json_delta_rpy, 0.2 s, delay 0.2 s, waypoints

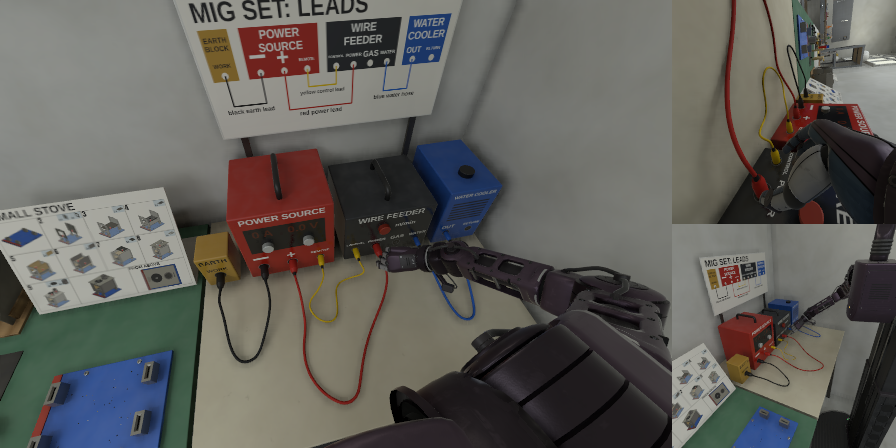R 421 -360 103, 64 -17 -75, 25 97 0, 35, tips 12 7 105, 12 72 106, 5 37 63, -9 34 56, -18 33 49. Base. Head -27 50. Camera 119 -39 757, 57 -29 -77, -45 -89 0

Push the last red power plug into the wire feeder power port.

{"arm": {"position": {"x": -39.1, "y": 10.4, "z": 28.8}, "rotation": {"roll": -0.2, "pitch": -1.0, "yaw": 0.2}, "grip": 0.45, "thumb": {"thumb_x": 0.1, "thumb_y": 0.1, "thumb_z": 0.0}, "index": {"index_x": 0.0, "index_y": -0.1, "index_z": 0.0}, "middle": {"middle_x": 0.0, "middle_y": 0.0, "middle_z": 0.1}, "ring": {"ring_x": 0.0, "ring_y": 0.2, "ring_z": 0.3}, "little": {"little_x": 0.0, "little_y": -0.6, "little_z": -0.1}}, "base": {"forward": 0.1, "left": 0.0, "turn_left": 0.0}, "head": {"pan": 0.9, "tilt": 0.0}}
